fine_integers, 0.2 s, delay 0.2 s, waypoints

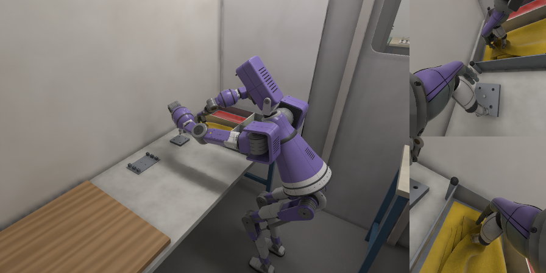R 683 -144 847, -2 0 -100, 97 -22 -2, 15, tips 15 26 124, 15 68 125, 6 44 73, -10 40 66. L 700 67 904, -6 8 -99, -58 81 10, 70, tips 15 -4 125, 21 -89 125, 4 -89 125, -13 -90 122. Base. Camera -335 1154 1760, 52 -68 -52, -80 -60 -2
68324,-14411,84682,-24456,-19501,187,1451,1527,2609,12405,1548,6763,12531,611,4358,7342,-981,4009,6584,70009,6683,90371,9566,-29544,-1481,6980,1480,-425,12470,2074,-8891,12544,412,-8919,12520,-1277,-9023,12176,0,0,0

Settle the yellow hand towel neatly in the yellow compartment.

68623,-14714,84555,-24207,-20273,-171,1044,1535,2915,12395,1549,6461,12479,623,4387,7356,-980,4056,6568,70002,6662,90343,9566,-29545,-1483,6990,1494,-391,12469,2073,-8874,12543,408,-8881,12518,-1280,-9003,12177,-6,4,4
